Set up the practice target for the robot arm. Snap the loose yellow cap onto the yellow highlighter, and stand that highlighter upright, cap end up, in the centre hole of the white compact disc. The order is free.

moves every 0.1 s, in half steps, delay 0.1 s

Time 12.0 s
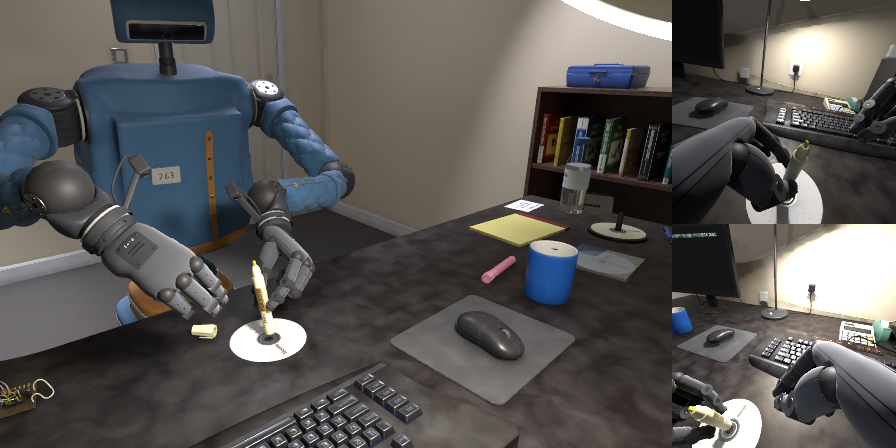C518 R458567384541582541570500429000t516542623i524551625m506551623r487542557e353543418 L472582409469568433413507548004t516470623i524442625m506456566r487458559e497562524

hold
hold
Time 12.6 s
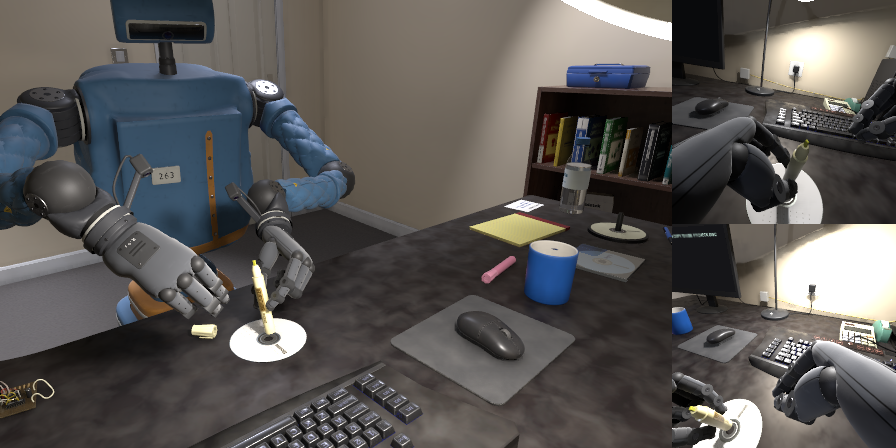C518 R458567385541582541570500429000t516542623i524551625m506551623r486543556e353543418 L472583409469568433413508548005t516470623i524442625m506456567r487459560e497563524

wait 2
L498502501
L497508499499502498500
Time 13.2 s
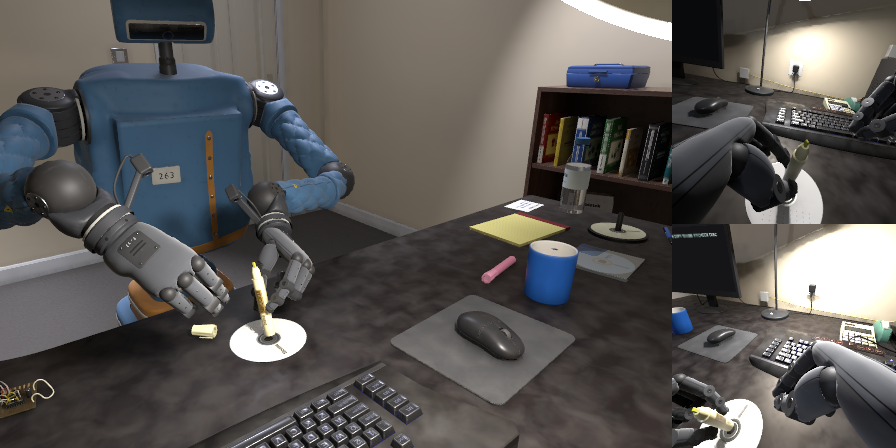C518 R458567385541582541570500429000t516542623i524551625m506551623r486543556e353543418 L472584409469568434413508549005t516470623i524442625m506456567r487459560e497563524

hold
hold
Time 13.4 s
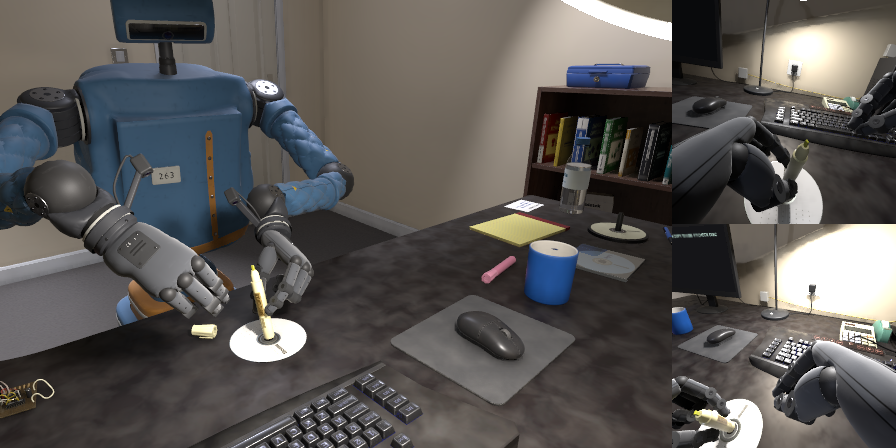C518 R458567385541582541570500429000t516542623i524551625m506551623r486543556e353543418 L471585409469568434413508549005t516470623i524442625m506456567r487459560e497564524

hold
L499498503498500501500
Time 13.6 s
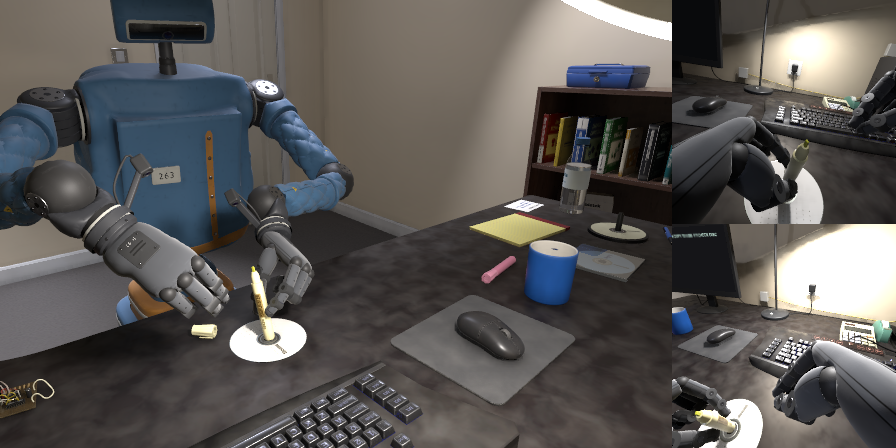C518 R458567385541582541570500429000t516542623i524551625m506551623r486543556e353543418 L471585409469568433413508549005t516470623i524442625m506456567r487459560e497564524

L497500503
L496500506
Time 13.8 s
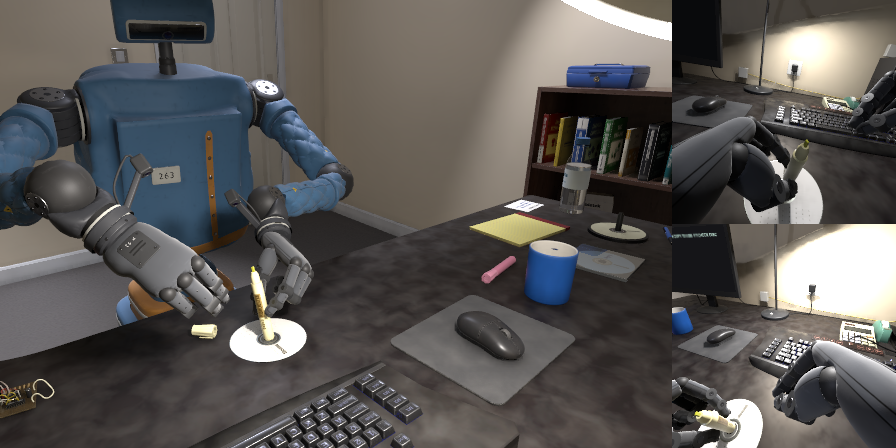C518 R458567385541582541570500429000t516542623i524551625m506551623r486543556e353543418 L471585409469567433413509549004t516470623i524442625m506456567r487459560e496564525

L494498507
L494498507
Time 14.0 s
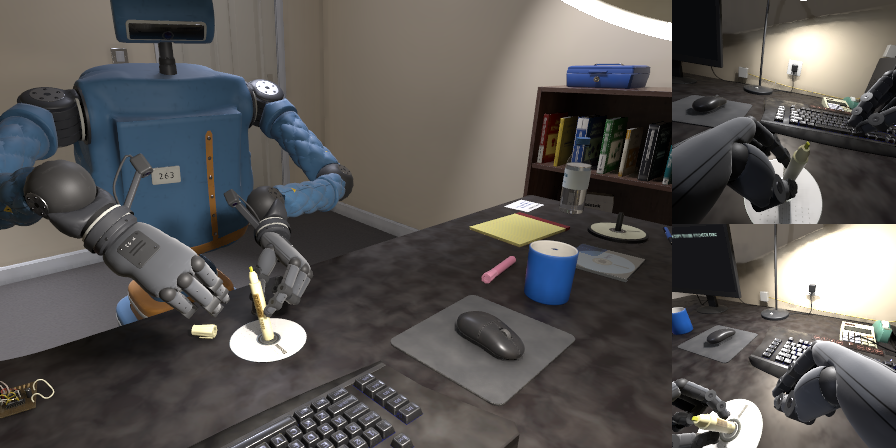C518 R458567385541582541570500429000t516542623i524551625m506551623r486543556e353543418 L471585409469567433413509549004t516470623i524442625m506456567r487459560e496564525

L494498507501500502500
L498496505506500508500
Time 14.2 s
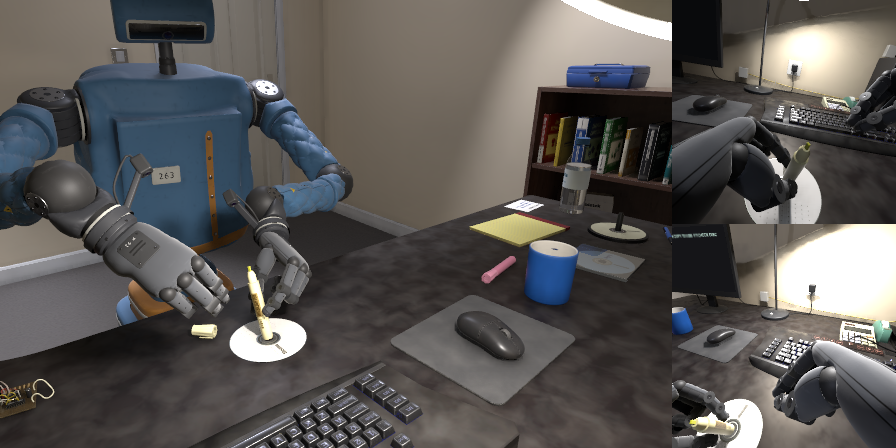C518 R458567385541582541570500429000t516542623i524551625m506551623r486543556e353543418 L470585410468567433413508549004t516470623i524442625m506456567r487459560e496565525

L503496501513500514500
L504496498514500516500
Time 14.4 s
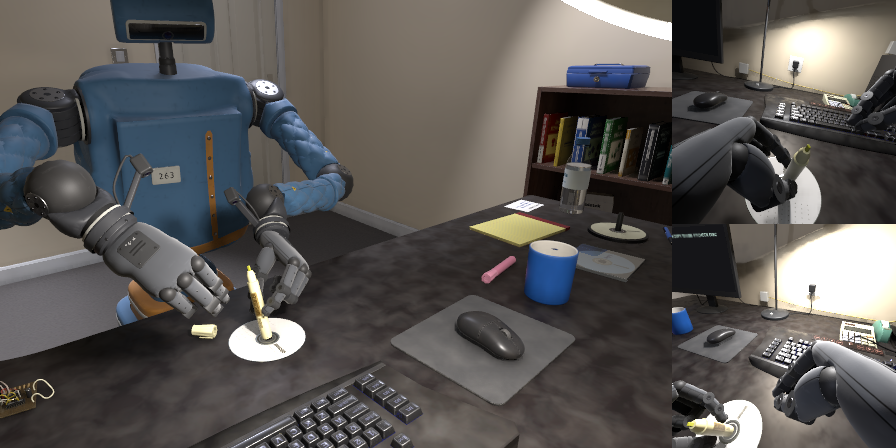C518 R458567385541582541570500429000t516542623i524551625m506551623r486543556e353543418 L470585410464569437413499549004t516470623i524442625m506456567r487459560e497563524

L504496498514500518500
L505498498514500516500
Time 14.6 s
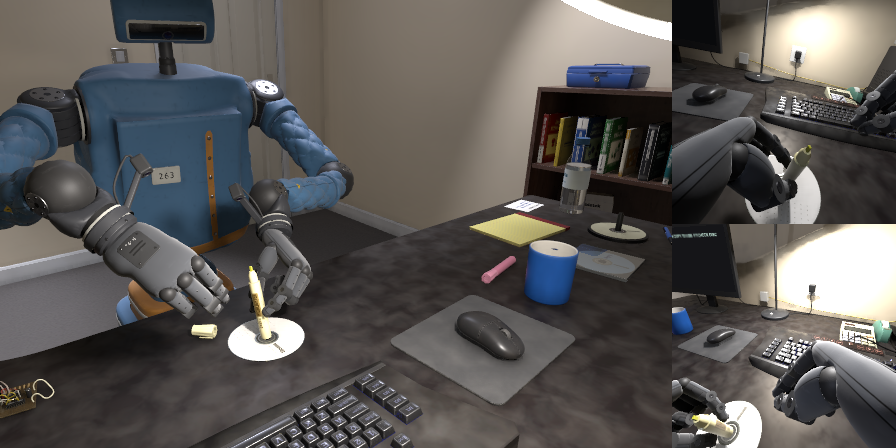C518 R458567385541582541570500429000t516542623i524551625m506551623r486543556e353543418 L470585409460569440413493549004t516470623i524442625m506456567r487459560e497562523

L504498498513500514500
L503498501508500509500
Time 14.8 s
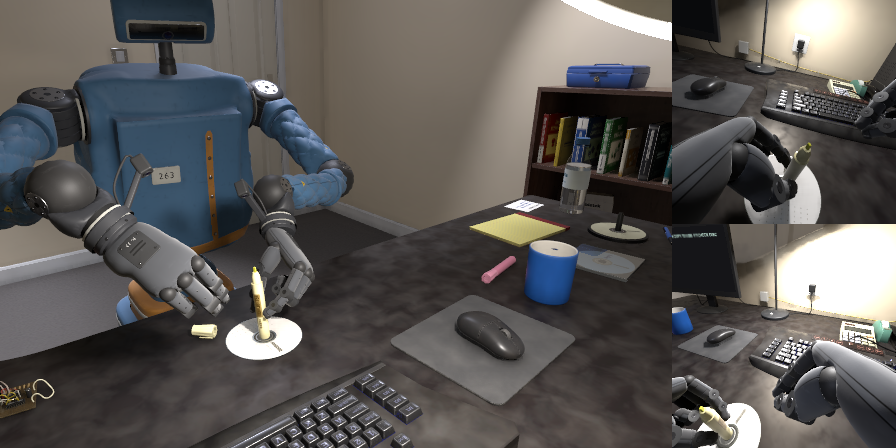C518 R458567385541582541570500429000t516542623i524551625m506551623r486543556e353543418 L471585409456570443414485548004t516470623i524442625m506456567r487459560e496561522

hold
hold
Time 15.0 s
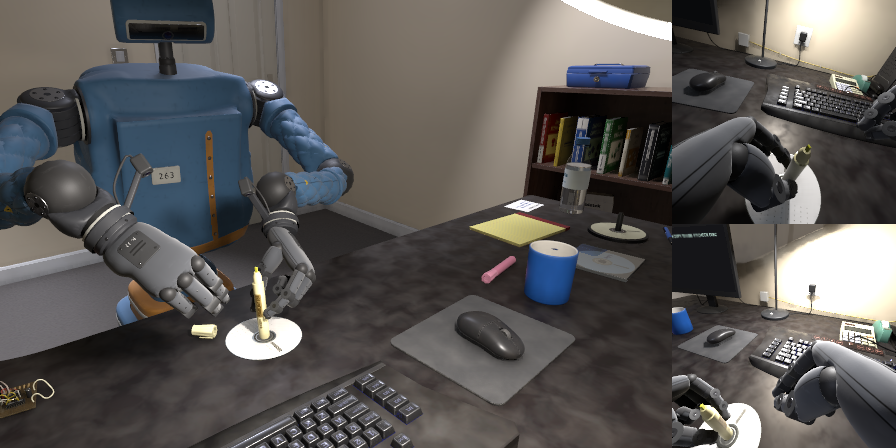C518 R458567385541582541570500429000t516542623i524551625m506551623r486543556e353543418 L471585409455570444414483548004t516470623i524442625m506456567r487459560e496560522

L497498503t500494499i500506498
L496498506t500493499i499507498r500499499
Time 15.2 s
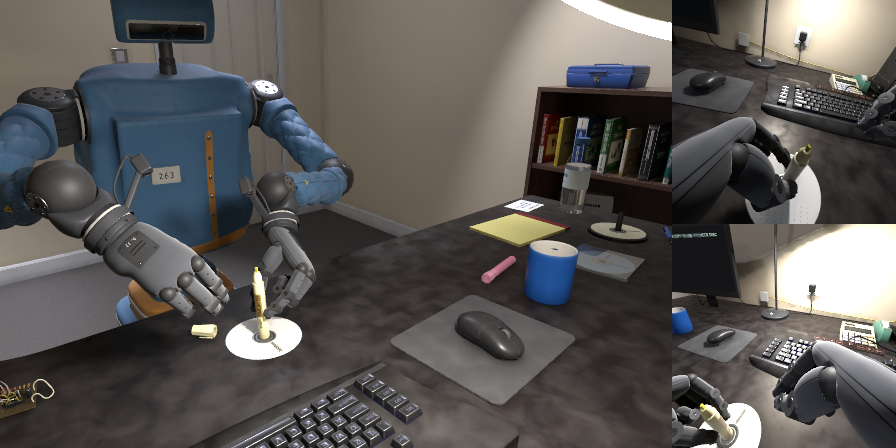C518 R458567385541582541570500429000t516542623i524551625m506551623r486543556e353543418 L471585409455570444414484548004t515470623i524443625m506456567r487459560e496560522

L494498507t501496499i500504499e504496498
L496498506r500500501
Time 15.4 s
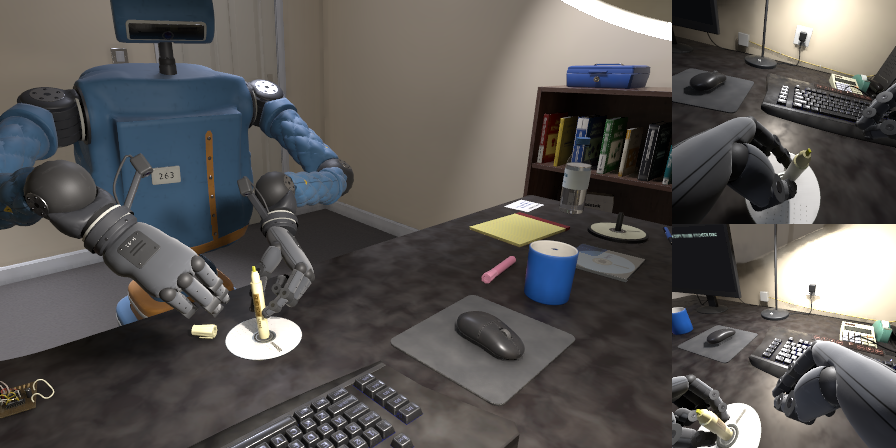C518 R458567385541582541570500429000t516542623i524551625m506551623r486543556e353543418 L470585410455570444414484548004t515470623i524443625m506456567r487458559e497560522

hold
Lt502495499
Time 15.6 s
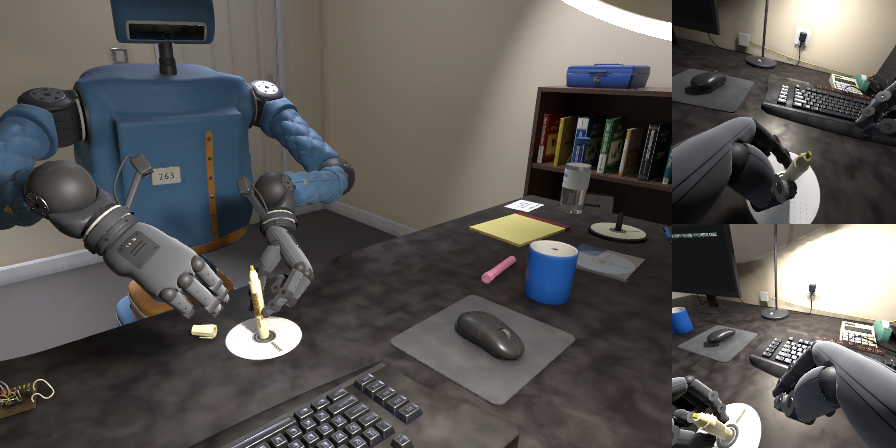C518 R458568385541582541570500429000t516542623i524551625m506551623r486543556e353543418 L470585410455570444414484548004t515470623i524443625m506456567r487458560e497560522

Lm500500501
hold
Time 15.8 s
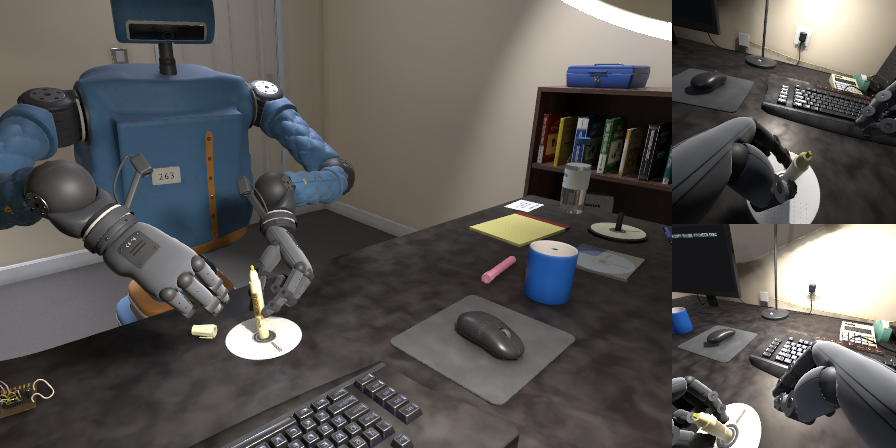C518 R458567385541582541570500429000t516542623i524551625m506551623r486543556e353543418 L470585410455570444414484548004t515470623i524443625m506456568r487458560e497560522

hold
Rt501502500i500503501m500497498
Rt500484504i502519504m500489484r500500502
Rt499469504i504542502m500488467r500499505
